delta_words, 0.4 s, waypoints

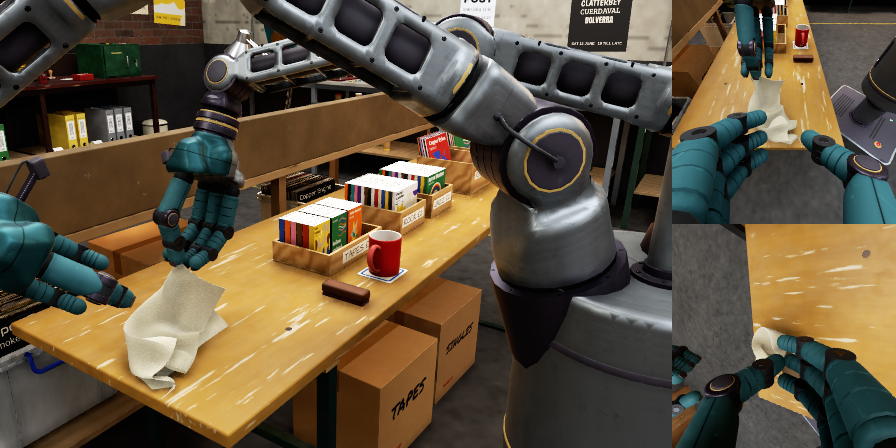R -289 421 1028, -24 91 -34, 50 42 76, 0, tips 0 -13 231, 37 1 232, 0 12 237, -37 1 232. L -350 378 782, 42 64 64, 83 0 -55, 56, tips 0 44 232, 37 -41 235, 0 -41 235, -37 -41 235. Camera 580, 0 33 94, 100 -1 0

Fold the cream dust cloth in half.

R down 2 away 1 tipaway 0 open 1t500510495i500500500m500485494r500500500 L right 0 open 1t500500500i500500500m500500500r500500499
